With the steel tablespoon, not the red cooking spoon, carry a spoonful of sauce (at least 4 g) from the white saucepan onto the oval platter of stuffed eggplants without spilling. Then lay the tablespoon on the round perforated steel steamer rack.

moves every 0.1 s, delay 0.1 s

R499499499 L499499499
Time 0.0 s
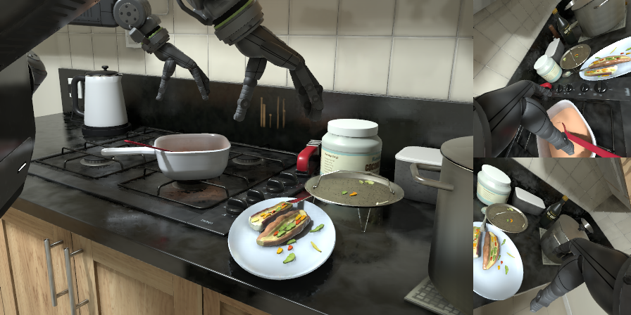C516 R512528400500600500599500516081t513490603i518589604m503589605r489590602l476588586e489477319 L469537496500600500401500484081t513510603i518411604m503410605r489410602l476412586e372491489

R499497499 L499497499
R499492499e500493501 L499491499e501492501
R499484498e500484500 L499483498e501484501
R499475498e500476500 L499474498e501476500
R499468498e499472500 L499467498e501474501
R499468498e499472501 L499468499e501473501
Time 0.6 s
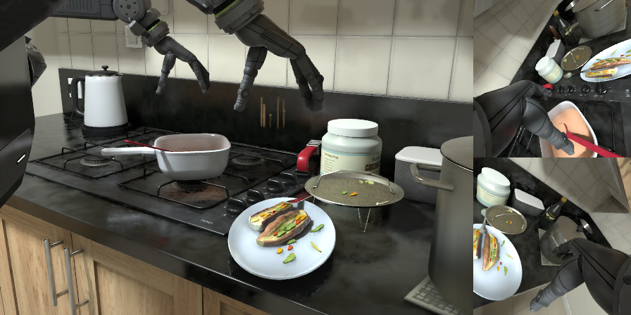C516 R512524400500600500599500516081t513490603i518589604m503589605r489590602l476588586e489472319 L469532496500600500401500484081t513510603i518411604m503410605r489410602l476412586e372486489

R499469499e500473501 L499469499e501474501
R499473499e500474501 L499473499e501474501
R499473499e500474501 L499473499e501474501
R499474499e500474501 L499473498e501474500
R499474498e500475501 L499474498e501474500
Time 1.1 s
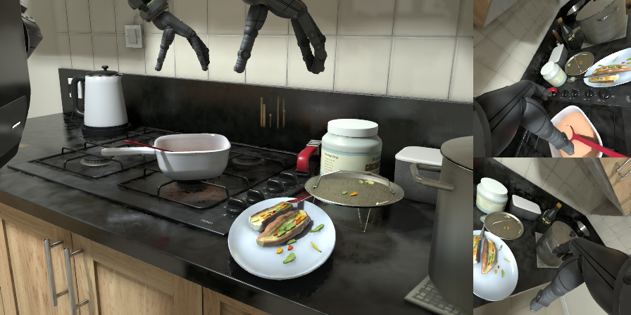C516 R512511400500600500599500516081t513490603i518589604m503589605r489590602l476588586e489461319 L469520496500600500401500484081t513510603i518411604m503410605r489410602l476412586e372475489

R499475498e501476501 L499475498e501475501
R499478498e502476501 L499478499e501475501
R499484499e502480501 L499484499e501478501
L499491499
hold
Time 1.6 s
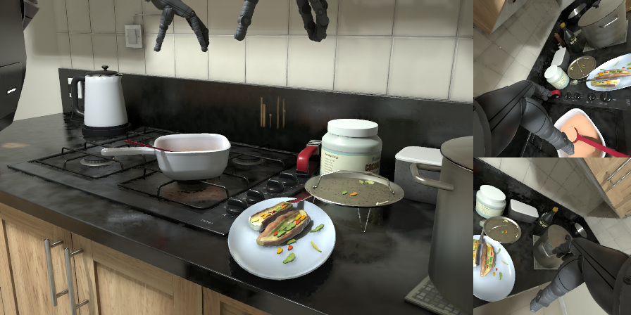C516 R512502400500600500599500516081t513490603i518589604m503589605r489590602l476588586e489450319 L469510496500600500401500484081t513510603i518411604m503410605r489410602l476412586e372464489

hold
R499498498
hold
hold
hold
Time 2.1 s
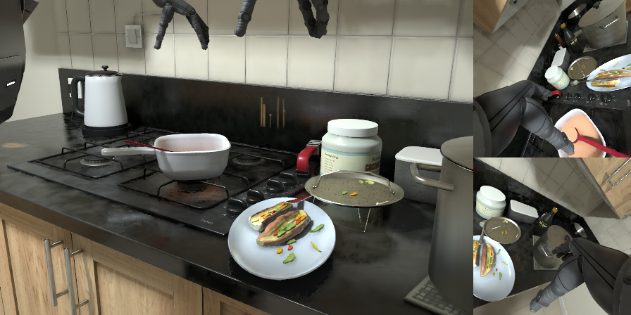C516 R512501400500600500599500516081t513490603i518589604m503589605r489590602l476588586e489449320 L469509496500600500401500484081t513510603i518411604m503410605r489410602l476412586e372463489

Lm500503500
Li498500500m500520498r500513501l500504502
Li496500500m501543483r500537494l502524506
L499499498i495500500m502548463r502553471l505549493
Lm501531463r502542456l506551470
Lm501512476r502521463l504531460
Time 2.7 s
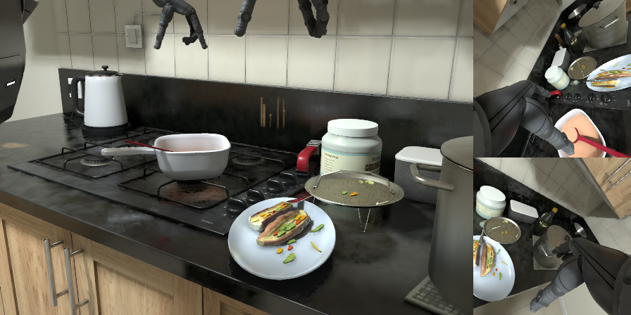C516 R512501400500600500599500516081t513490603i518589604m503589605r489590602l476588586e489449319 L469509496500600500401500484063t513510603i514411604m504458581r490457587l479449588e372463489

Ll501508473
Lm500501495l500499488
Lt500499501i500502501r500499496l500499495
L501501498499500501500t500493501i500507500m500500497
L504504496498499501500t500490499i500512493
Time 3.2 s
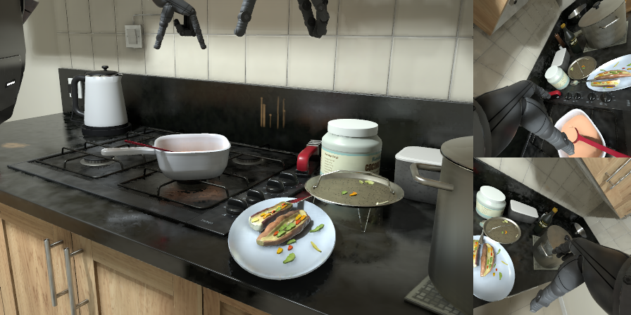C516 R512501400500600500599500516081t513490603i518589604m503589605r489590602l476588586e489449319 L469509496500600500401500484059t513510603i513414605m505463563r491467557l482467551e372463489

L509508494495498503500t500488494i500512489
L514513492492497505500i500511487
L521520489488496508500i501510492
L526526486485494509500i501510496
L530530484482493510500t498504491i501510499
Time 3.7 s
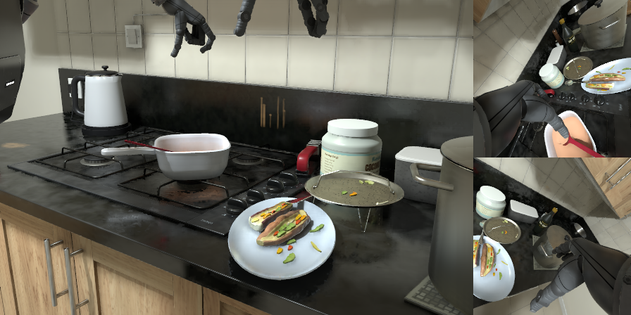C516 R512501400500600500599500516081t513490603i518589604m503589605r489590602l476588586e489449320 L475515493493599489402491481031t513492607i513433592m505463562r491466556l482467550e378465493

L532532483481493511500t499500488i501505500
L533533483480493512500t500492491i501503500
L533533483480493512500t501489494i500501500
L532533483482492511500t501490497
L530532483485490509500e544558501
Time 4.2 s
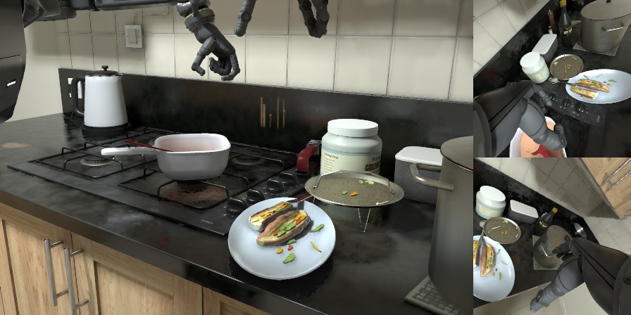C516 R512501400500600500599500516081t513490603i518589604m503589605r489590602l476588586e489449319 L488528485479589460408468477022t513487591i514441591m505463562r491466556l482467550e399485503

L527529484489488508500e535539497
L523525485493486506500e526521497
L519522487498483504500t500497500
L515520488503480502500t500497499i501505499r500500499
L513518490506478501500t500501500i500501500
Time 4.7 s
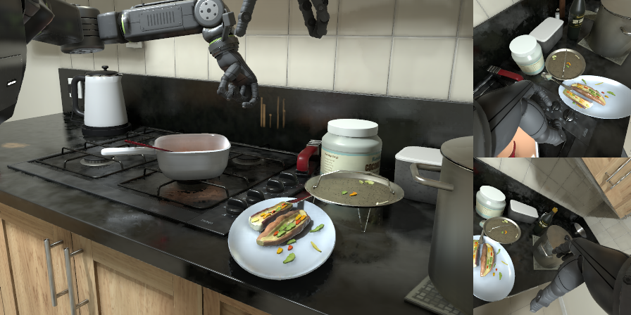C516 R512501400500600500599500516081t513490603i518589604m503589605r489590602l476588586e489449319 L499540479479581445418455465016t514481591i514441591m505463562r491466556l482467550e413502503

L511517490508477501500t500498499i500503499
L511516491508477501500t501500500i499498500e512504498
L511516490509477501500t500499500e514502498
L511516490509477501500e517499498
L511516490509477501500e519502497
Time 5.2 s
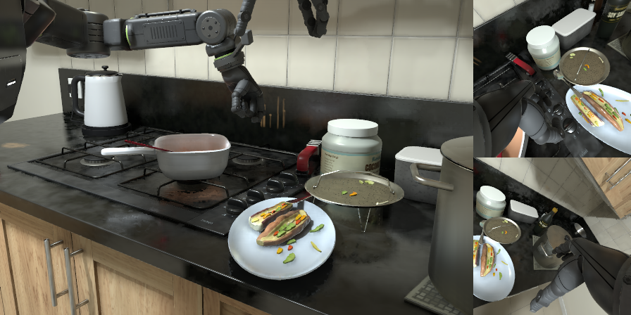C516 R512501400500600500599500516081t513490603i518589604m503589605r489590602l476588586e489449319 L505548476495586450436459435014t514480590i514442591m505463562r491466555l482467550e417505502

L511516490508477501500e522502496
L512516491508477501500e526503494
L512517490508477501500e529496494
L512517489509477501500e534486493
L512517489509477501500e540475491
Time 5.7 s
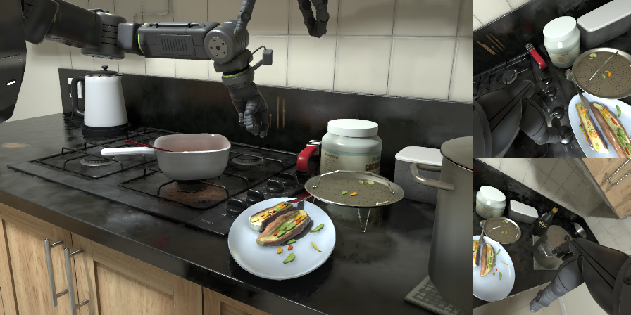C516 R512501400500600500599500516081t513490603i518589604m503589605r489590602l476588586e489449320 L511555472509592461462467414014t514480591i514442591m505463562r491466555l482467550e427505500

L511516490509477502500e543470488
L511516491509477502500e545470484
L511516491509477502500e547472479
Re501501501 L511516491509477501500e548474474
L511516491509477501500e549477468
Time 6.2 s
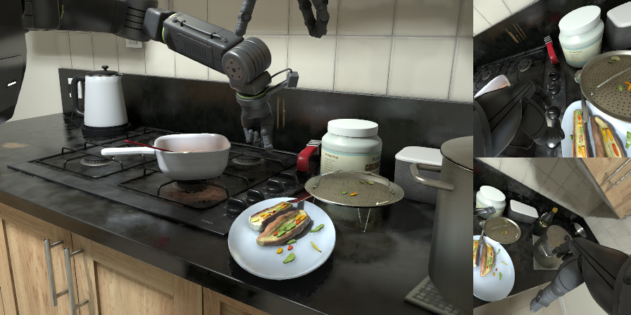C516 R512501400500600500599500516081t513490603i518589604m503589605r489590602l476588586e489449320 L516563469517596477494477403014t514480591i514442591m505463562r491466555l482467550e444494495

L512516491509477502500e548481464
L512516491509477502500e547488460
L512516490509477502500e543492458
L512515490508478501500e540499457
L510513491507481501500e534500459
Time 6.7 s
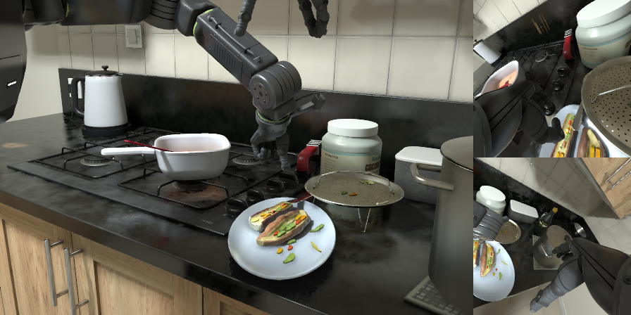C516 R512501400500600500599500516081t513490603i518589604m503589605r489590602l476588586e489449320 L522571466520598495527490404014t514480591i514442591m505463562r491466555l482467550e463487480

L509511492506484501500e527503464
L506508494505488500500e520505472
L504505495504491500500e514505479
L501504497e508504487
hold
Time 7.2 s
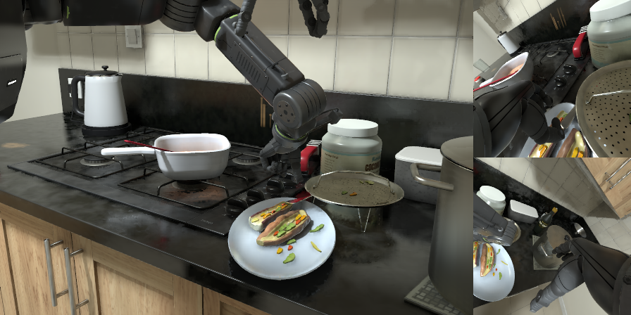C516 R512501400500600500599500516081t513490603i518589604m503589605r489590602l476588586e489449320 L525575464519598507547497412014t514480591i514442591m505463562r491466555l482467550e473487467

hold
hold
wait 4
L498498499
hold
hold
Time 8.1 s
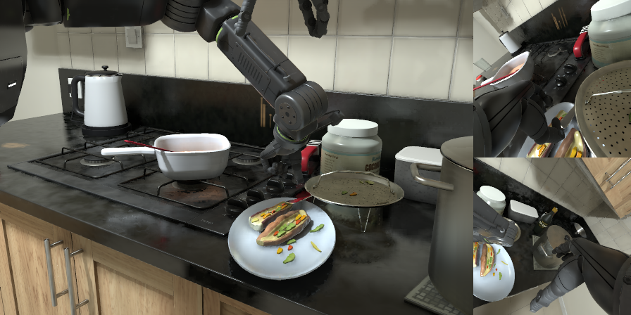C516 R512501400500600500599500516081t513490603i518589604m503589605r489590602l476588586e489449320 L526575464519598507547498412014t514480591i514442591m505463562r491466555l482467550e474487465

L498499499
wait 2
L499503500500497500500
L500508500500494500500
L502515501500490500500e507515488
L503521502500486500500e509522483
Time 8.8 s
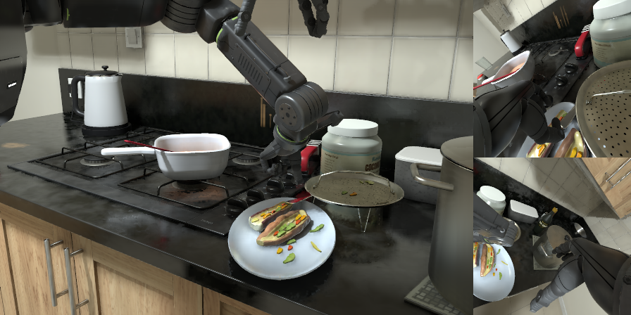C516 R512501400500600500599500516081t513490603i518589604m503589605r489590602l476588586e489449320 L525576464518598508550498413014t514480591i514442591m505463562r491466555l482467550e474488465

L504523504500485500500e509525481
L505522505500487500500e507526482
L505518505500491499500
L505515505
L504510504
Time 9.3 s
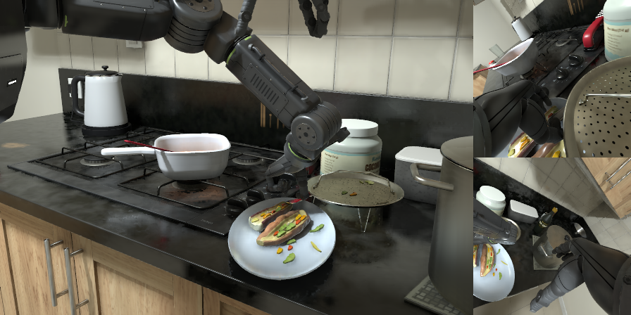C516 R512501400500600500599500516081t513490603i518589604m503589605r489590602l476588586e489449320 L528585466516598511565498424014t514480591i514442591m505463562r491466555l482467550e477497458

L503506503
hold
hold
L499499500
hold
Lt501500500
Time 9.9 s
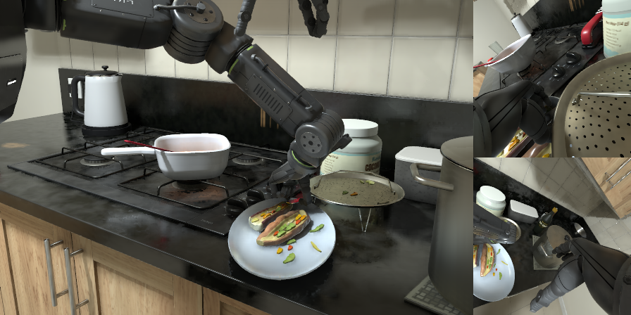C516 R512501400500600500599500516081t513490603i518589604m503589605r489590602l476588586e489449320 L529588467517598511566497425014t514480590i514442591m505463562r491466555l482467550e478501457

hold
Lt501495500i501504501
hold
Li500505500
Li500505500
Lt500499500i500505500
Lt500499500i501505500
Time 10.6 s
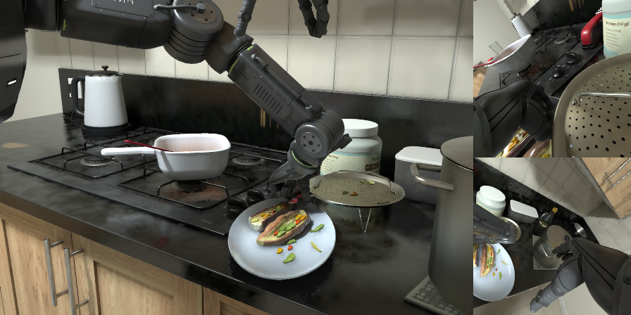C516 R512501400500600500599500516081t513490603i518589604m503589605r489590602l476588586e489449320 L529588467517598511566497425007t515475591i515447592m505463562r491466555l482467550e478501457

Lt500498500i501505500
Lt500497500i501506500
Lt500499499i500503498
Lt500497498i500504497m500500498r500500499l501500499
Lt500494497i501505496m500500497r500500498l501499498
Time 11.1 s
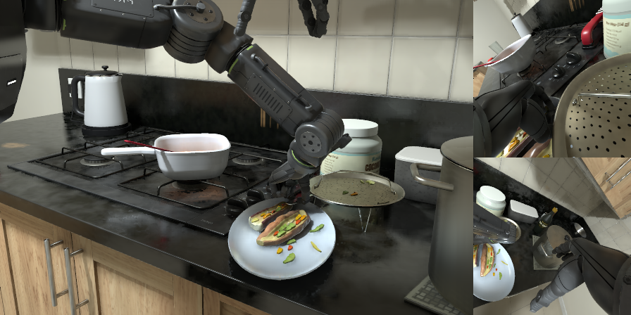C516 R512501400500600500599500516081t513490603i518589604m503589605r489590602l476588586e489449320 L529588467517598511566497425004t515474591i515452593m505464562r491466555l482467550e478501457

Lt500493497i501506497
Lt500492497i501507497m500500497r500500498l500500498
Lt501493497m500500497r500500498l500500498
Lr500502501
Lr500500505
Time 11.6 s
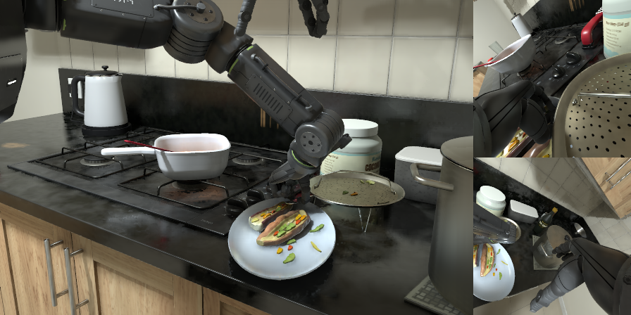C516 R512501400500600500599500516081t513490603i518589604m503589605r489590602l476588586e489449320 L529588467517598511566497425004t514474591i515452592m505463558r492466553l482467547e478501457

Lr500500505
Lr500499505
Lr500499505
Lr500499505
Lr500499505
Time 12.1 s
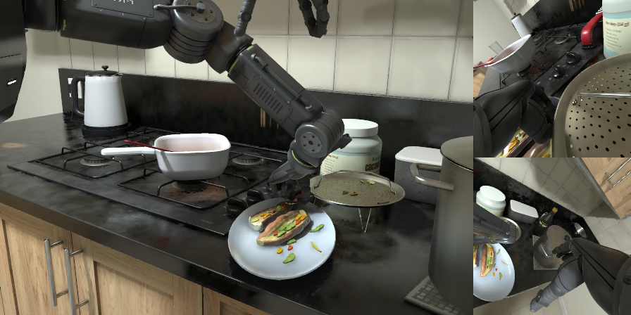C516 R512501400500600500599500516081t513490603i518589604m503589605r489590602l476588586e489449320 L529588467517598511566497425004t515474591i515452592m505463557r492467559l482467546e478501457

Lr499498505
hold
hold
Lr501504499
Lr501504500
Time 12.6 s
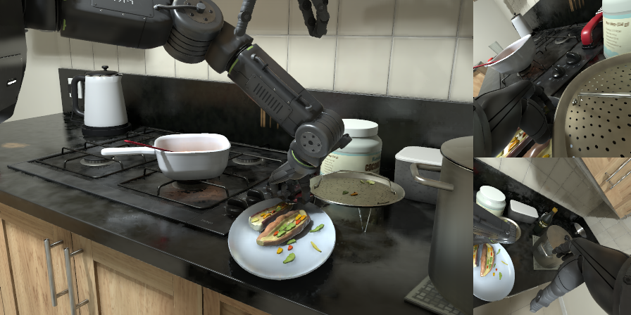C516 R512501400500600500599500516081t513490603i518589604m503589605r489590602l476588586e489449320 L529588467517598511566497425004t515474591i515452592m505463557r491464565l482467546e478501457

hold
Lr501504499
Lr500504499
Lr500504499
hold
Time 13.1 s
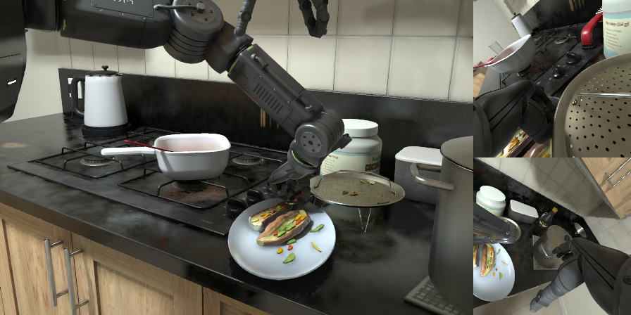C516 R512501400500600500599500516081t513490603i518589604m503589605r489590602l476588586e489449320 L529588467517598511566497425004t515474591i515452592m505463557r492471565l482467546e478501457

hold
hold
L498498499
L498496500
L496493501
L494490503500501500500
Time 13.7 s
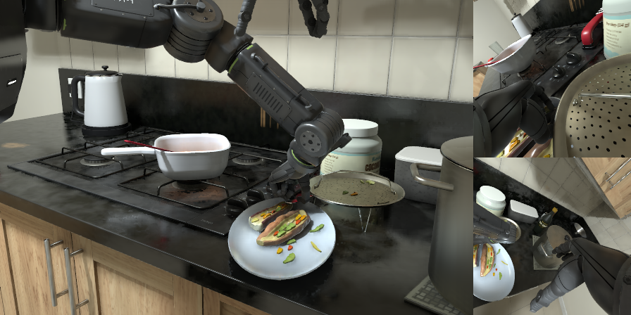C516 R512501400500600500599500516081t513490603i518589604m503589605r489590602l476588586e489449320 L529588467517598511566497425004t515474591i515452592m505463557r492473564l482467546e478501457

L490487506500503500500
L487485508500504500500
L483483512500505500500
L480482514500506501500
L478480516500508501500
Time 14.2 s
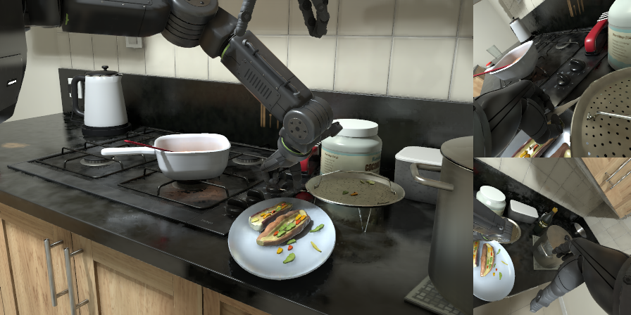C516 R512501400500600500599500516081t513490603i518589604m503589605r489590602l476588586e489449320 L525582471518598510562497422004t515474591i515452592m505463557r492473564l482467546e475494463

L477478517500510501500e483472524
L477474517500512500500
L478472517500513500500
L480472516500512500500
L482475514500511500500
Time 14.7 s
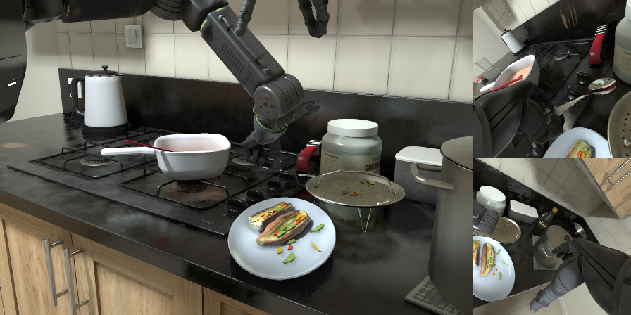C516 R512501400500600500599500516081t513490603i518589604m503589605r489590602l476588586e489449320 L516573478519598507548497413004t515474591i515452592m505463557r492473564l482467546e467482475

L486480511501508501500
L490486507501506501500
L495492503
L497496500500501500500
hold
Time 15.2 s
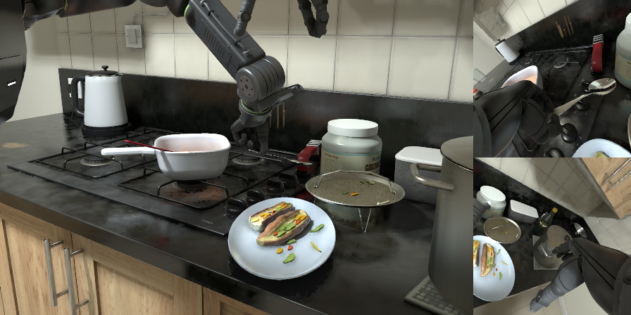C516 R512501400500600500599500516081t513490603i518589604m503589605r489590602l476588586e489449320 L511566482519598506539498408004t515474591i515452592m505463557r492473564l482467546e459476482

hold
hold
L497497501500501499500
L495496503500503497500
L490493507500505495500
L485490511500507492500
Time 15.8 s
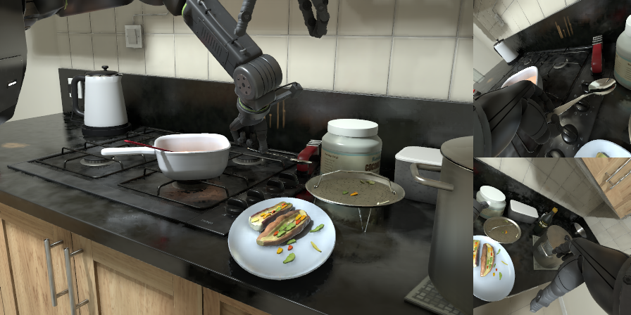C516 R512501400500600500599500516081t513490603i518589604m503589605r489590602l476588586e489449320 L511565483521598505538497407004t515474591i515452592m505463557r492473564l482467546e458475483

L480486515500510489500
L476484518500512487500
L473482521500514485500
L471482522500514485500
L467483522500513487500e410539531
